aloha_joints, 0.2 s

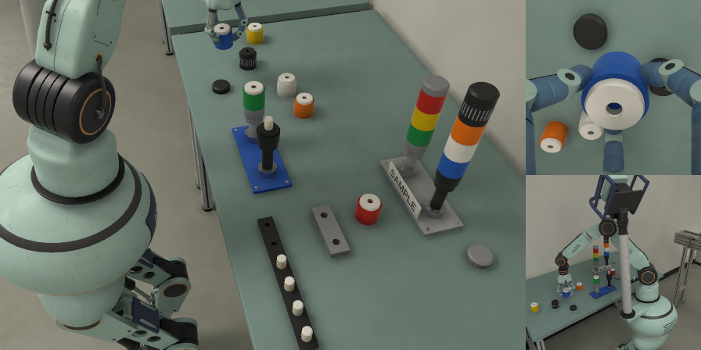R joints -52 29 97 -8 48 12, 309 412 147, 1 1 -100, 70 71 1, 41, tips 0 -27 146, 27 16 146, -24 14 146. Torso joints 282. Base. Camera 134 -693 804, 17 66 -73, 97 -24 1
[-0.913, 0.513, 1.697, -0.134, 0.843, 0.204, 0.29, 0.000, -0.027, 0.146, 0.027, 0.016, 0.146, -0.024, 0.014, 0.146, 0.282, 0.000, 0.000, 0.000]

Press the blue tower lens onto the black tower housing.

[-0.850, 0.398, 1.810, -0.130, 0.848, 0.140, 0.19, 0.000, 0.005, 0.129, -0.013, -0.009, 0.118, 0.013, -0.007, 0.120, 0.282, 0.000, 0.000, 0.000]
